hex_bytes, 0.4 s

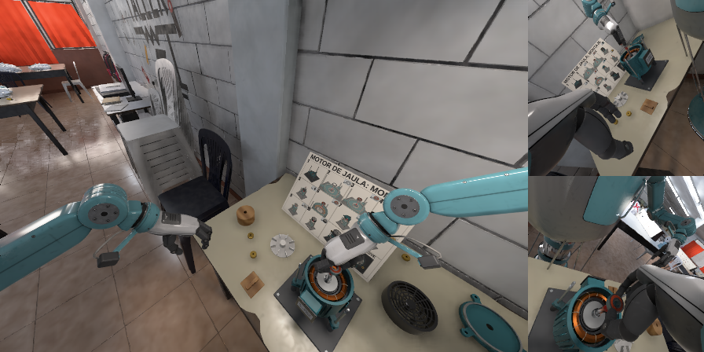R 171 452 192, 0 100 0, -99 0 -17, 15, tips 17 25 107, 17 67 108, 7 45 64. L -194 445 246, 0 100 0, -93 0 -37, 48, tips 15 -16 125, 24 -78 125, 6 -79 126. Base. Camera 1431, 0 63 78, 100 0 0

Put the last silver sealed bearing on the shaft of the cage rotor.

7FE80D81C800800800FE7800800800800800800800800800800800800800800800804800800800800800800800800800800800800
